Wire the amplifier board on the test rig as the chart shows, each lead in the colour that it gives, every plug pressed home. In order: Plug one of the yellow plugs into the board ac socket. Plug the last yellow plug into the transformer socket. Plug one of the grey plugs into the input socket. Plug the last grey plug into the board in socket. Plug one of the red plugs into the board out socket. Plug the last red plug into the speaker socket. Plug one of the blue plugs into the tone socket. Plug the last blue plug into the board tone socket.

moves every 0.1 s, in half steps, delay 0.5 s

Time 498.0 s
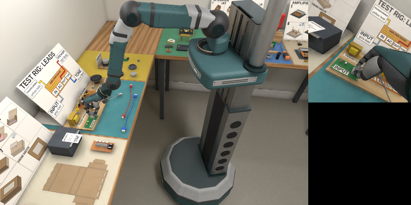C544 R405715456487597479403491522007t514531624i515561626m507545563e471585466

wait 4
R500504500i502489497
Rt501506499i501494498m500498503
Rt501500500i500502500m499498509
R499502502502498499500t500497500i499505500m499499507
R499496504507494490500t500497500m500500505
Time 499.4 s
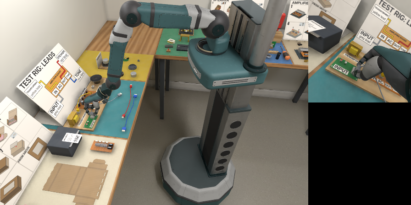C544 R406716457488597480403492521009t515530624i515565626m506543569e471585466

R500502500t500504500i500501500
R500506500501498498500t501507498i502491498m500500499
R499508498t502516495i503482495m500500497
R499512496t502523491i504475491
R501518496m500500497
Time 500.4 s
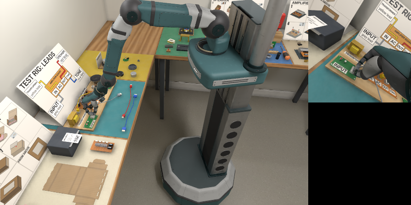C544 R405715457497599483401500517004t515533624i515562625m507544571e472583466

R501516498
R501508498m500500497
R501508498
hold
Rm500501498
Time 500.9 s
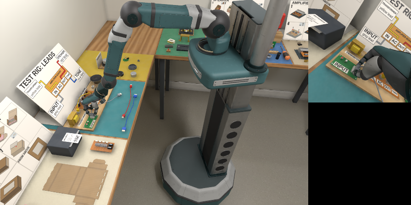C544 R405717457496599483401499517005t516532624i516560625m507544567e471586466

hold
hold
R501506498t502517495i503486495m500500502
R501504498t501503499i501498499m500499504
R500494500t500494500i500507500m499499509
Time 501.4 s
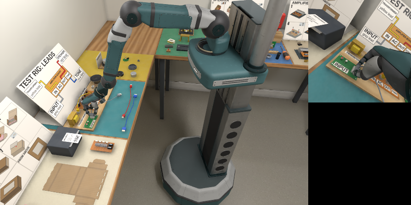C544 R405717457497599483401500517005t515532624i516560625m507544564e471585466

R501478498t500493500i499508500m499499506
R500446494t500492500i499508501
R506420493500498500500t500496500i499504501m500500502
R529418502500500500500t500499500i500501500m500500502
R553432517498504499500m500500502
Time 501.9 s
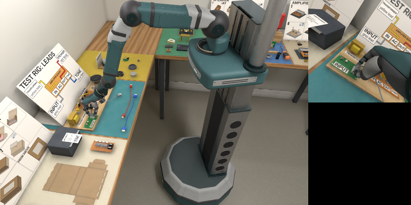C544 R405716457497599483401500517007t515531624i516562625m507544565e471585466

R574462541498510499500t500501500i500499500m500500502
R581490558498514499500m500500502
R564506562498516499500
R540510557498516499500
R527510553498514499500
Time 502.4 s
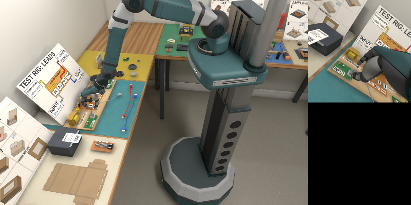C544 R409700457497599483401500517018t515524624i515570625m506543572e475571466

R525510553498514499500
R524510555498514499500
R521510558498516499500
R519510559498516501500
R520512562499516502500
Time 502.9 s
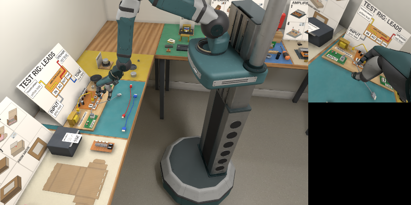C544 R425698471494598482404500530017t515524624i515570626m506543574e479562473

R526518578498520499500
R532522594498526499500
R533528590499524502500
R528534577499518502500
R518528553500512500500
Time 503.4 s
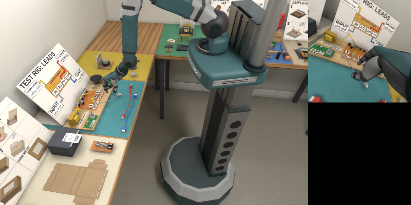C544 R430701485491598481410500543017t515524624i515570626m506543574e479563482

R512518532500508500500
R506508516
hold
hold
hold
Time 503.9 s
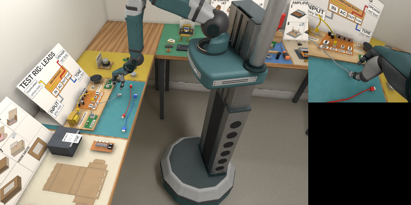C544 R437708505487597482419500559017t515524624i515570626m506543574e480569496

R495514496
R490530491
R487544486498500501500
R490550485
R494546490499500502500
R499534496
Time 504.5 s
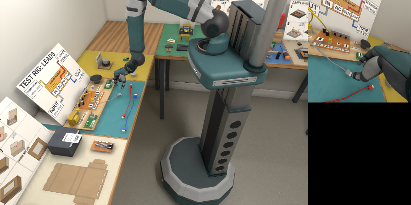C544 R438709508486597482421500561017t515524624i515570626m506543574e480571499

R500520500
R502512501
hold
hold
R500500500t500505500i500494500
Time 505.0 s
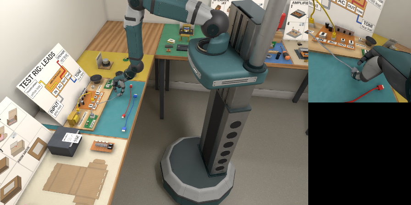C544 R436720505486597480421500561017t515524624i515570626m506543574e477582498

hold
Ri500494500
Rt500504500i500493500
Ri500494500
Rt500501500i500498499
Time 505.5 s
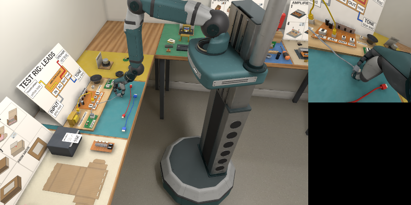C544 R436723505485597480421500561017t515525624i515569626m506543574e476585498

R501500498i501497498
R498496493503492497500m500500499
R495492488508484494500t500502499m500500498
R494488486510482494500i500498500
R494490484510482494500
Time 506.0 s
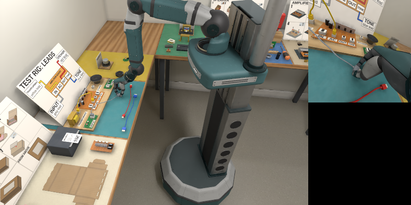C544 R436723505485597480421500561008t515529625i515562626m506543574e476585498

R496496478510480494500
R495498474510478494500
R494498471510478494500
R493498473510478494500
R494500477509480496500
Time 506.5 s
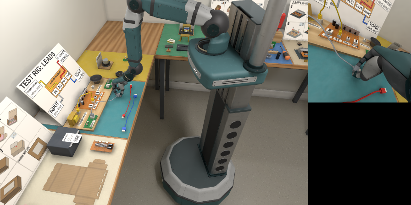C544 R435722503490598485415500552008t515529624i516561625m506544572e476583496

R495504482509480496500
R497506482509480496500
R497506482511480497500
R499506489515476498500
R499508496519472497500
